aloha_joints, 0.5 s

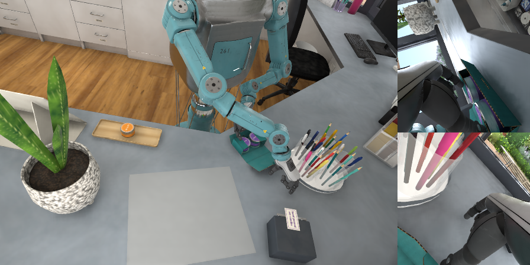R joints 69 2 -73 42 39 -48 37, 657 -40 24, -4 -1 -100, 98 20 -4, 59, tips 15 -4 124, 15 97 125, 6 43 74. L joints 27 24 -74 113 -28 -46 -13, 414 -28 49, 87 4 -49, -4 100 0, 55, tips 15 1 124, 15 -94 125, 6 -44 74. Torso joints 284. Base. Camera 851 -627 773, -54 40 -74, 48 87 12
[0.463, 0.417, -1.295, 1.970, -0.485, -0.804, -0.232, 0.57, 0.015, 0.001, 0.124, 0.015, -0.094, 0.125, 0.006, -0.044, 0.074, 1.208, 0.031, -1.272, 0.725, 0.677, -0.845, 0.639, 0.62, 0.015, -0.004, 0.124, 0.015, 0.097, 0.125, 0.006, 0.043, 0.074, 0.284, 0.000, 0.000, 0.000]

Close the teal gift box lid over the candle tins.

[0.457, 0.417, -1.292, 1.950, -0.483, -0.794, -0.218, 0.54, 0.031, -0.001, 0.124, 0.018, -0.093, 0.125, 0.006, -0.044, 0.074, 1.232, 0.023, -1.249, 0.748, 0.764, -1.002, 0.584, 0.62, 0.015, -0.004, 0.124, 0.015, 0.098, 0.126, 0.006, 0.043, 0.074, 0.284, 0.000, 0.000, 0.000]
